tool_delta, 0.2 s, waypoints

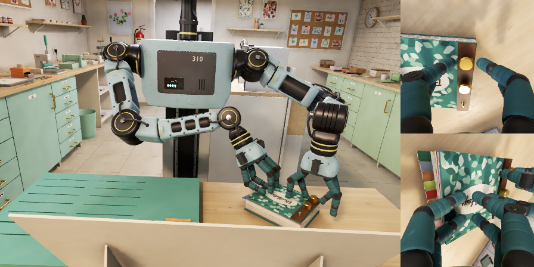R 206 387 668, 51 77 -39, 61 -64 -47, 7, tips 19 -9 129, 19 14 131, -19 14 131, -19 -9 129. L 308 384 612, 0 100 0, 78 0 -63, 27, tips 19 20 131, 19 -24 132, -19 -56 131, -19 56 131. Base. Camera 441, 1 33 94, 100 -4 0

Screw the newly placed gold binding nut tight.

R499498503500500500506t500494502i500499500m500500500r500496502 L501505500500500472500t500501499i500499500m500500500r500500500 B500500500
